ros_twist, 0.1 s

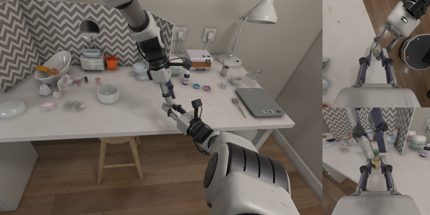R 695 161 871, 26 96 -4, 97 -26 0, 22. L 695 159 911, 15 -37 -92, -93 -36 -1, 26. Camera 230 -96 1326, 64 40 -66, 60 -80 10

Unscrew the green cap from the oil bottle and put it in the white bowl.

right_twist: {linear: {x: 0.000, y: 0.001, z: 0.000}, angular: {x: 0.00, y: 0.00, z: 0.00}}
right_gripper: {position: 0.000}
left_twist: {linear: {x: 0.005, y: 0.003, z: 0.001}, angular: {x: 0.89, y: 0.05, z: -1.61}}
left_gripper: {position: 0.026}
